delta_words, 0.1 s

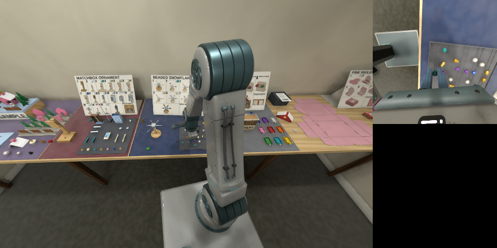R 25 631 428, 0 100 1, -23 -1 97, 13. Base. Camera 712, 0 75 66, 100 0 0

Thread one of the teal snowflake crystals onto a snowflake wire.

R left 65 up 9 near 4 ccw 10 close 3 B500500500
